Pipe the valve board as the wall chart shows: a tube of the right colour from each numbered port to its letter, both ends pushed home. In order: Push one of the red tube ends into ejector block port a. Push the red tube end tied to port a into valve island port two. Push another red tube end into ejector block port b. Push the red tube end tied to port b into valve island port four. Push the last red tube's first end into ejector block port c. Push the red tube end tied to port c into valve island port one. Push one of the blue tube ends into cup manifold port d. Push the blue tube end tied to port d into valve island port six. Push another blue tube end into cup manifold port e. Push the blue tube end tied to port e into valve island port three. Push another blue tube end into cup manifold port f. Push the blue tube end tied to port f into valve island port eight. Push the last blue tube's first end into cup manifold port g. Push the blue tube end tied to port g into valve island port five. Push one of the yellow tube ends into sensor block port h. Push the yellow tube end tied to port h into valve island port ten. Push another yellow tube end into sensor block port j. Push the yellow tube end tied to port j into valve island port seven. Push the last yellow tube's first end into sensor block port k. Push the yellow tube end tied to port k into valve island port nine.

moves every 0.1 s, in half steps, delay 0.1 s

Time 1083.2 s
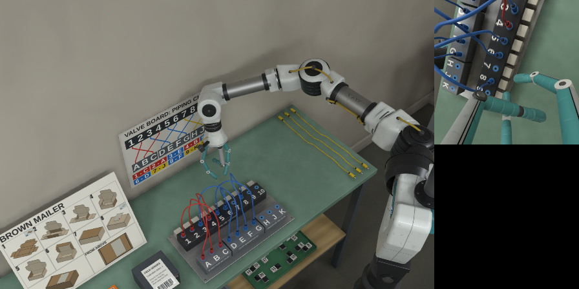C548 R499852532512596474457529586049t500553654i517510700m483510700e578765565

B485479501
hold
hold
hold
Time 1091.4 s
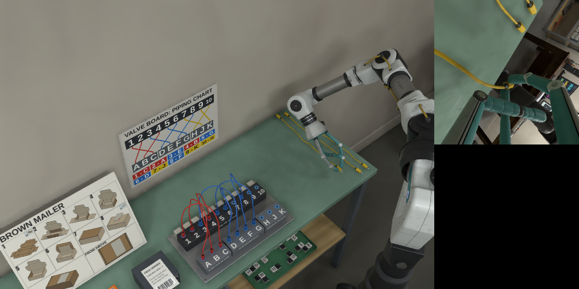C548 R607874556549561438539421452038t500554654i511503700m489503700e646780594

R383450453532496527500
R382454449534496530500
R384458445535498532500
R384462440538498535500
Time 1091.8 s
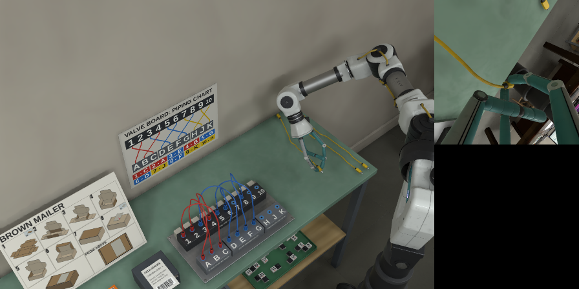C548 R586867550540579453551438440038t500554654i511503700m489502700e639775594

R386466434540496536500
R389468430543496539500
R394472424546496541500
R400474418546496544500e410456473
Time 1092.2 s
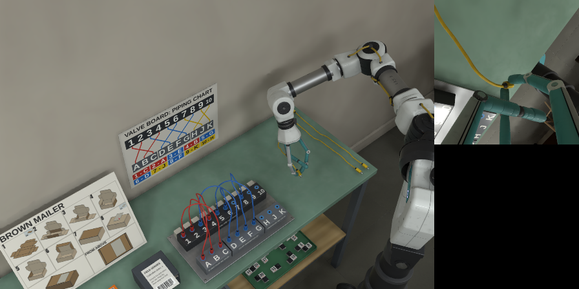C548 R565862541524594474562465430038t500554654i511503700m489502700e627770592

R405478412547496546500e395452461
R414480403547496546500e381448447
R422482396547498546500e368456431
R437486383546498544500e355464411
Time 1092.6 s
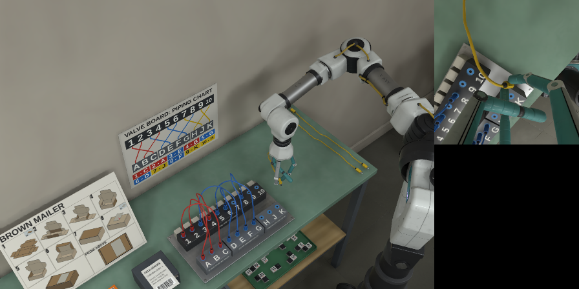C548 R545859527496600505568507427038t500554654i511503700m489502700e603760583

R450490374542498542500e346474386
R475498368537498538500e350484371
R494506375530500531500e367500368
R508524404519500521500e404518395
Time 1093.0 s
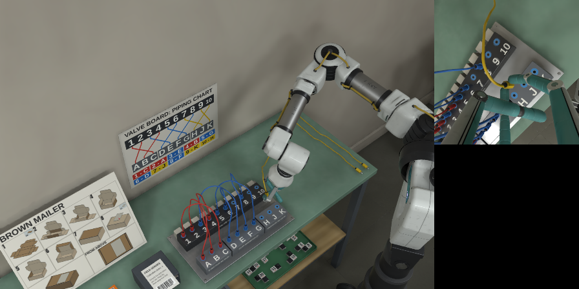C548 R535857508473592528564539434038t500554654i511503700m489502700e577756562

R511538440509500513500e442528435
R499548481
R489548509
R482540519
